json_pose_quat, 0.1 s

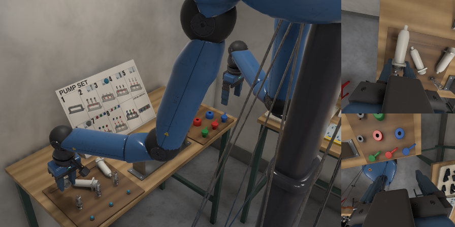R 300 -350 981, 0 0 -100, 0 -100 0, 94. L 488 384 881, 17 -1 -98, -4 -100 0, 33. Base. Camera -291 771 1710, 53 -64 -55, -76 -65 2
{"right": {"position": [0.300, -0.350, 0.981], "rotation": [0.000, 1.000, 0.000, 0.000], "gripper": 0.094}, "left": {"position": [0.488, 0.384, 0.881], "rotation": [0.001, 0.996, -0.019, 0.088], "gripper": 0.033}, "base": [0.000, 0.000, 0.000]}

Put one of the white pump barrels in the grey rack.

{"right": {"position": [0.300, -0.350, 0.982]}, "left": {"position": [0.488, 0.384, 0.902], "rotation": [0.002, 0.996, -0.019, 0.087], "gripper": 0.027}}
